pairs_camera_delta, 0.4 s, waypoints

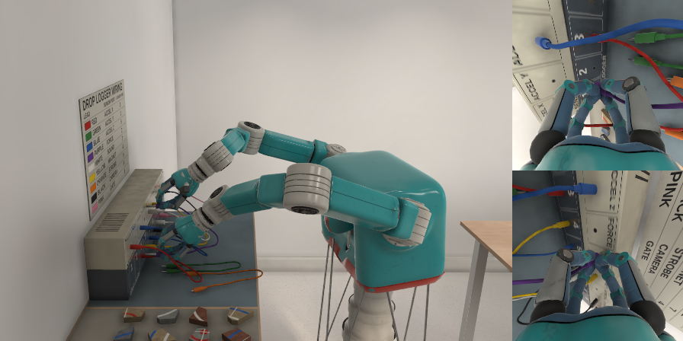R -271 91 1354, -78 61 17, -46 -73 51, 5, tips 0 -14 121, 4 0 117, 0 5 118, -14 0 122. L -245 210 1239, -78 60 16, 42 32 85, 6, tips 0 15 121, 6 0 116, 0 -4 115, -14 0 121. Base. Camera 650, 2 -96 -29

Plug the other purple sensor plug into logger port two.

R: position x=-4 y=+0 z=+0 rotation rx=-0.1 ry=-0.4 rz=+0.1 grip=-5 thumb thumb_x=+0 thumb_y=+28 thumb_z=-23 index index_x=-31 index_y=+0 index_z=-32 middle middle_x=+0 middle_y=-32 middle_z=-34 ring ring_x=+41 ring_y=+0 ring_z=-41 | L: position x=-4 y=+13 z=+5 rotation rx=-0.3 ry=+2.3 rz=+0.2 grip=-6 thumb thumb_x=+1 thumb_y=-21 thumb_z=-14 index index_x=-16 index_y=+0 index_z=-13 middle middle_x=+0 middle_y=+16 middle_z=-11 ring ring_x=+26 ring_y=+4 ring_z=-20 | base forward=+0 left=+0 turn_left=+0.0
